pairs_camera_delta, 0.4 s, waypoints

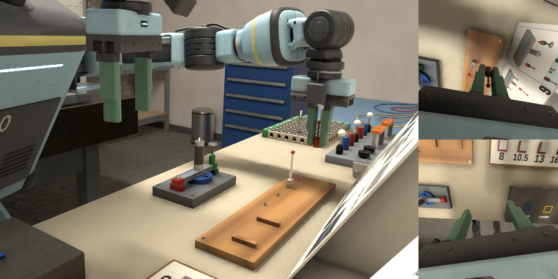R -107 -44 520, -3 96 26, -31 24 -92, 70. L 213 -1 771, -3 96 26, 83 17 -53, 13. Camera 310, 4 -96 -26

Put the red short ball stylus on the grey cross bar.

R: position x=+0 y=+0 z=+0 | L: position x=-150 y=-1 z=-29 rotation rx=+0.2 ry=-0.1 rz=+0.2 grip=-4
